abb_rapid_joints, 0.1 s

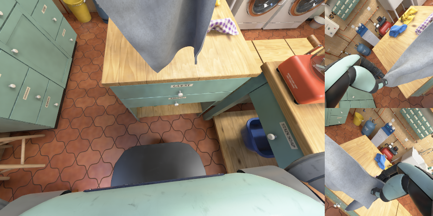R joints 156 62 -87 92 151 -118 103, 459 -95 1224, -11 0 -99, 99 1 -11, 2, tips 12 34 103, 19 47 105, 4 49 105. L joints 156 65 -87 93 152 -120 103, 457 113 1225, -11 0 -99, -99 0 11, 0, tips 15 -35 103, 17 -48 105, 3 -47 105. Torso joints 140. Base. Head -6 54. Camera 198 -7 1219, 34 -6 -94, -10 -100 3
T_ROB_R: MoveAbsJ [155.8,62.1,-87.1,92.1,151.2,-117.8,102.8], vmax, fine, tool0;
T_ROB_R: g_MoveTo 1.7;
T_ROB_R: Set_thumb [12.1,33.9,103.4];
T_ROB_R: Set_index [19.4,47.5,104.8];
T_ROB_R: Set_middle [4.3,48.9,105.0];
T_ROB_L: MoveAbsJ [155.7,64.7,-87.0,93.2,152.2,-119.6,102.8], vmax, fine, tool0;
T_ROB_L: g_MoveTo 0.1;
T_ROB_L: Set_thumb [15.5,-35.0,103.0];
T_ROB_L: Set_index [17.1,-48.4,105.5];
T_ROB_L: Set_middle [2.7,-47.0,104.8];
Set_torso [139.8];
Set_base [0.0,0.0,0.0];
Set_head [-5.7,54.4];

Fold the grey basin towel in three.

T_ROB_R: MoveAbsJ [155.7,61.8,-85.3,93.0,155.3,-121.3,106.7], vmax, fine, tool0;
T_ROB_R: g_MoveTo 0.0;
T_ROB_R: Set_thumb [15.6,55.3,93.2];
T_ROB_R: Set_index [16.6,33.1,98.7];
T_ROB_R: Set_middle [3.8,39.4,100.6];
T_ROB_L: MoveAbsJ [156.9,66.6,-87.6,95.3,155.3,-120.5,104.0], vmax, fine, tool0;
T_ROB_L: g_MoveTo 0.0;
T_ROB_L: Set_thumb [16.0,-53.9,94.0];
T_ROB_L: Set_index [16.5,-31.5,98.0];
T_ROB_L: Set_middle [4.4,-39.1,100.7];
Set_base [-0.1,0.0,0.0];
